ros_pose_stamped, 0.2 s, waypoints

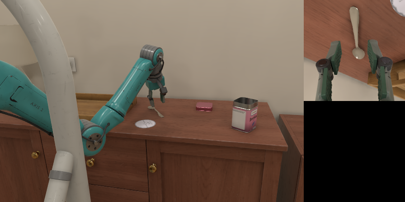R 918 -302 72, 36 3 -93, -57 79 -20, 40. Camera -131 -574 437, 91 26 -32, 26 -96 -4
pose: {position: {x: 0.9183, y: -0.3022, z: 0.0722}, orientation: {x: -0.317, y: 0.930, z: -0.046, w: 0.180}}
gripper: {position: 0.0398}

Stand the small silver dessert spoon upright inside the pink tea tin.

pose: {position: {x: 0.9053, y: -0.3233, z: 0.0638}, orientation: {x: -0.338, y: 0.922, z: -0.046, w: 0.182}}
